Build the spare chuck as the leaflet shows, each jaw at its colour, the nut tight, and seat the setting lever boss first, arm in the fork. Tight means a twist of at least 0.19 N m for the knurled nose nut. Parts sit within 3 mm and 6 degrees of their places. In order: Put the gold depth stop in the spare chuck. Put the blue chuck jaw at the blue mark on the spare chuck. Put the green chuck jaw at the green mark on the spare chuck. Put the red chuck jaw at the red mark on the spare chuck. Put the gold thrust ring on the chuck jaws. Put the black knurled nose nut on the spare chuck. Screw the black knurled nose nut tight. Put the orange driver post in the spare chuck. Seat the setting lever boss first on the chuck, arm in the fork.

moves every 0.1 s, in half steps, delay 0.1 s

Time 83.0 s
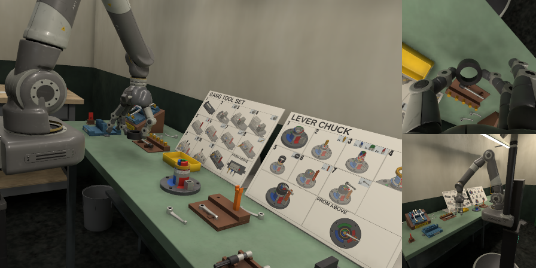C514 R445573532500600500406500533052t500461676i530595676m500536678r470595677e411438467

R574470407498498501500
R577472407
R576476406497498499500
R576480406
R577484405499498498500
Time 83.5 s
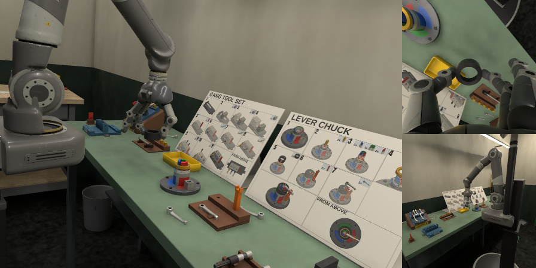C514 R466565507499600500405499531052t500461676i530595676m500536678r470595677e406436457

R577488405499496498500
R576492406497496499500
R572500411
R560510422498498501500
R547518440
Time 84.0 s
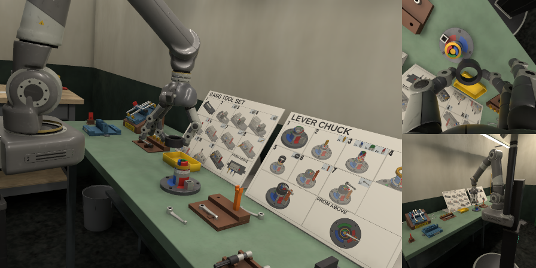C514 R487563481499600500404499528052t500461676i530595676m500536678r470595677e411436454

R527520464
R512518485
R504512495
R501504497499500498500
hold
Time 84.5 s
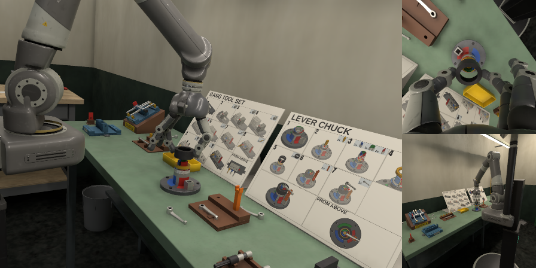C514 R494567472499600500404499527052t500461676i530595676m500536678r470595677e419438455

hold
hold
hold
R498506501
R498514501499500498500
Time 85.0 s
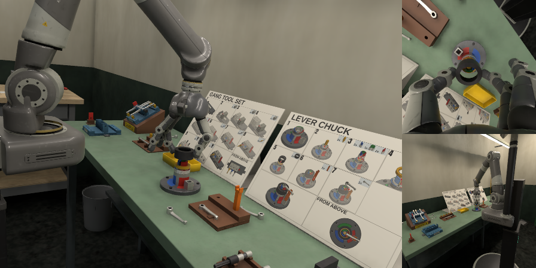C514 R494568472499600500404499527052t500461676i530595676m500536678r470595677e418438455

R500520500
R500524500
R499526498
R499526498
R498518501
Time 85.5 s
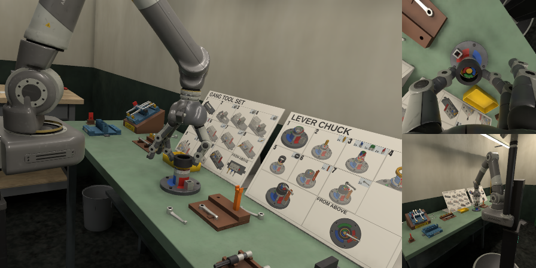C514 R494574472500600499404500527052t500461676i530595676m500536678r470595677e422439456

R500512500
hold
R500500500
hold
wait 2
R500500500500520500500
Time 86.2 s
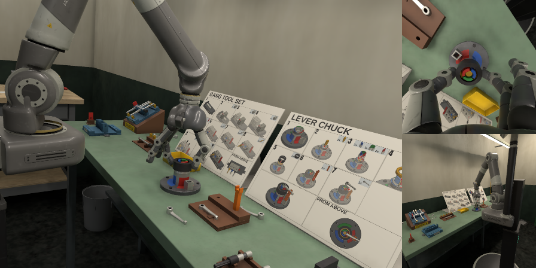C514 R494577472500600499404500527052t500461676i530595676m500536678r470595677e424439457

R500500500500544500500
R500500500500570500500
R500500500500590500500
R498500501500598500500
R498500501500600500500
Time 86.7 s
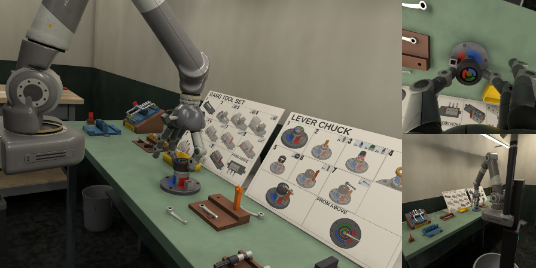C514 R494577472499600500436500577052t500461676i530595676m500536678r470595677e424439458

R498500501500600500500
R498500501500600500500
R498500501500598500500
R498500501502598499500
R498500501502600499500
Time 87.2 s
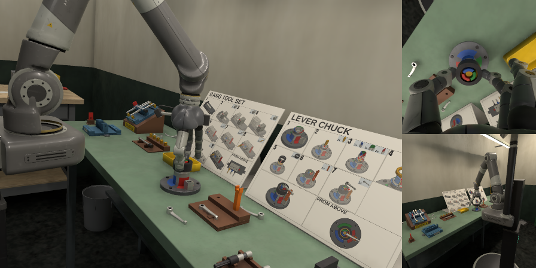C514 R494577472500600501527499596052t500461676i530595676m500536678r470595677e423439460

R498500501500598500500
R498500501500598500500
R498500501500600500500
R498500501500600500500
R499500503503598501500e496502519
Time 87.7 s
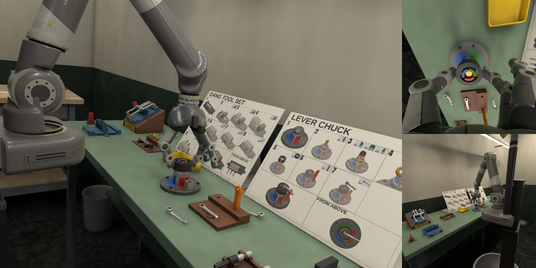C514 R494577472501600501594499533052t500461675i530595676m500536678r470595677e422439463

R498500501502598499500
R499500503500600500500
R501500502500600500500
R500500500500600500500
R498500501502600499500
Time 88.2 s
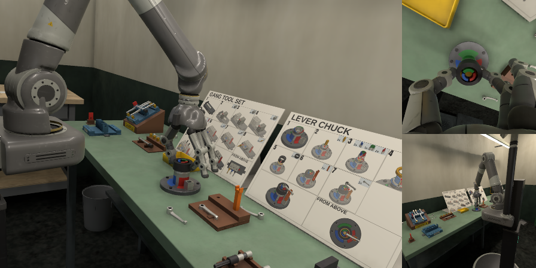C514 R494577472501600500581499441052t500461675i530595676m500537678r470595677e421440467

R501500502502602499500
R501500502500604500500
R501500502500606500500
R500500500500606500500
R500500500502608499500
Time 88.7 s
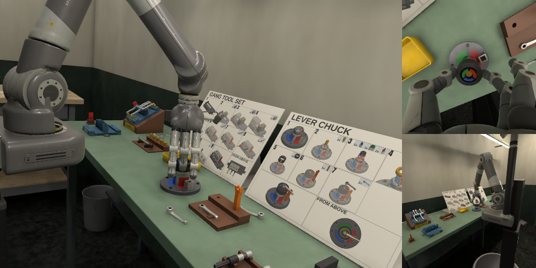C514 R494577472502600499494499400052t500461675i530595676m500537678r470595677e420441473

R500500500502608499500
R500500500500608500500
R500500500501610502500
R500500500502610499500
R498500501500608500500
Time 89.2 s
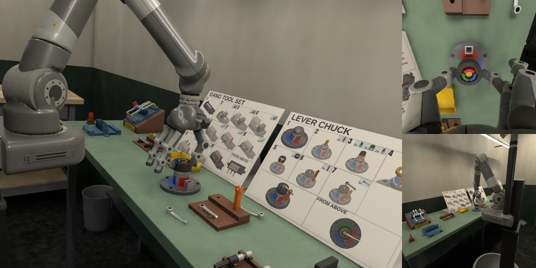C514 R494577472500600499410500457052t500461675i530595676m500537678r470595677e418445485

R498500501500608500500
R500500500500608500500
R500500500500598500500
R500500500500572500500
R498500501500550500500
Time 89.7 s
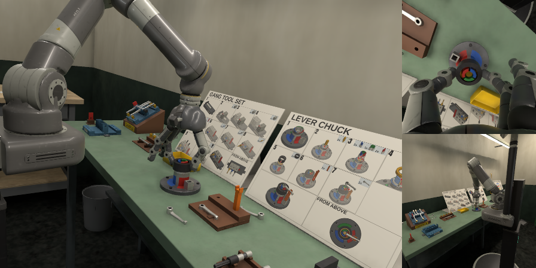C514 R494577472499600499414499551052t500461675i530595676m500536678r470595677e417455504

R498500501500542500500e498542550
R498500501500540500500e501572577
R498500501500540500500e503596588
R499500498500540500500e507608583
R500500500500538500500e509610572
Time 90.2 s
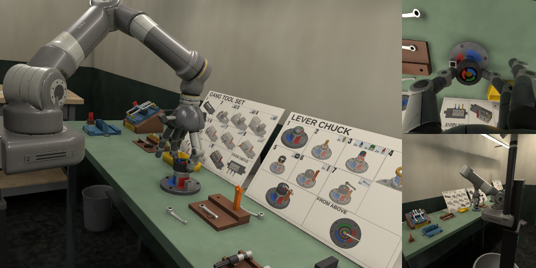C514 R494577472499600500442499581052t500461675i530595676m500536678r470595677e417472521

R500500500500522500500e508570542
R500500500500506500500
hold
R500500500500500500500
hold
hold
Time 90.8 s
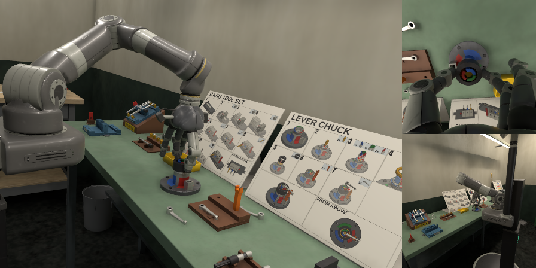C514 R494577472499600500454499589052t500460675i530595676m500536678r470595677e418487531

R500502500500498500500t500508499m500487497e500508504
R500502500500494500500t500501500m500499500e501512506
R500500500500490500500t500499500m500501500e499504503
R500502500500484500500t500497500m500502500
R500502500500472500500t500496500m500503500
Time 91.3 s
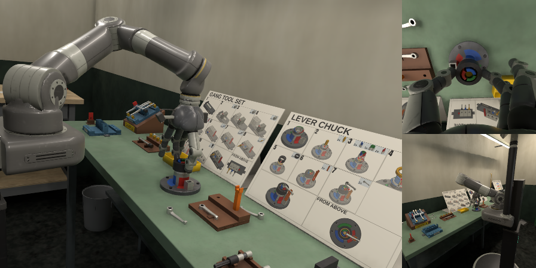C514 R494577472500600500449500586055t500459676i530595676m500538678r470595677e418488532

R500500500500456500500t500494500i500507497m500506500r500507496
R500498500500434500500i500517491r500517491
R499500498498416501500t500497500i500517490r500519489
R499500498497402499500t500499500i500515490r500516489
R500500500499392498500i500512491r500510492e490424443
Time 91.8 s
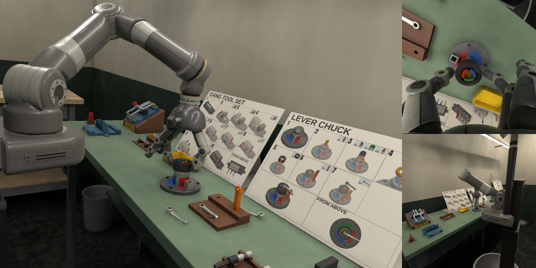C514 R494577472499600499409499542066t500454676i530610668m500543678r470611668e417478526

R500498500500388500500i500512490r500511491
R500498500500386500500i500509493
R501498502500388500500i500506495r500506495
R500498500500388500500
R500500500499388498500
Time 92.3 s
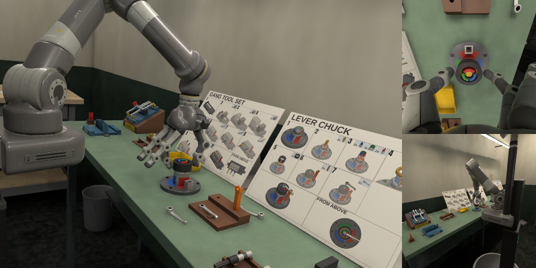C514 R494577472500600499421500439066t500454676i530625657m500544678r470624658e416458508

R500500500499388498500i500501499
R498498501500388500500
R498498501500388500500i500503497
R500500500500388500500
R500500500500388500500
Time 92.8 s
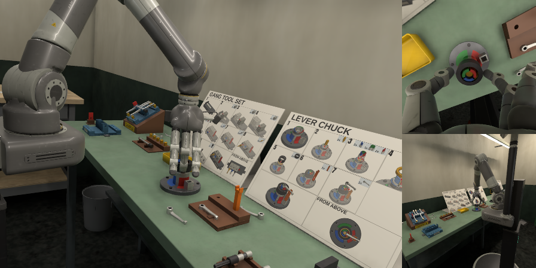C514 R494577472501600500508500400066t500454676i530623659m500544678r470625657e417445487

R500500500500390500500
R499500498500392500500
R499498498500396500500
R500498500500398500500
R500500500500398500500
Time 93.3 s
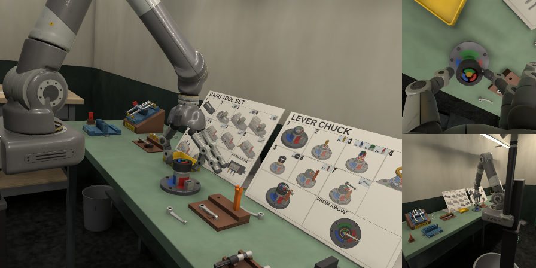C514 R494577472501600501595499468066t500454676i530622659m500544678r470625657e420441473

R500500500500398500500
R500500500500398500500
R500500500500398500500
R499500498497398499500
R500500500499398498500
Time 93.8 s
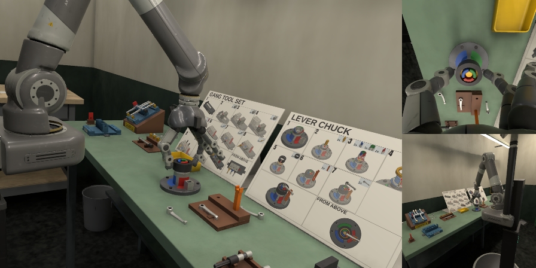C514 R494577472500600501578499562066t500454676i530622659m500544678r470625657e422440467

R500500500500398500500
R501500497498396501500
R502500499500398500500
R500500500500398500500
R500500500500398500500
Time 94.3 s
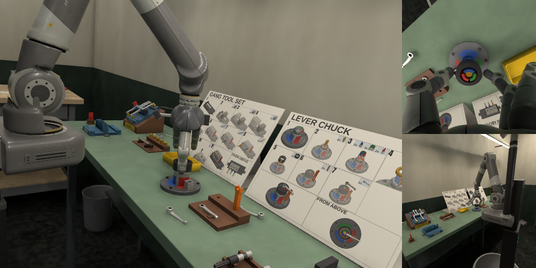C514 R494577472500600501490499599066t500454676i530622659m500544678r470625657e423440463

R500500500500398500500
R501500502500398500500e502500499
R502500499498400501500
R500500500497406499500
R500500500500430500500
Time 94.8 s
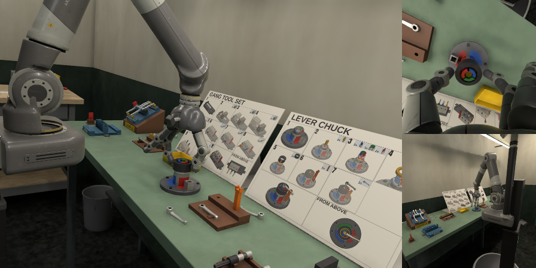C514 R494577472499600500416499554066t500454676i530622659m500544678r470625657e424440461

R500498500500468500500
hold
hold
hold
Rt500505500i500502498m500495500
hold
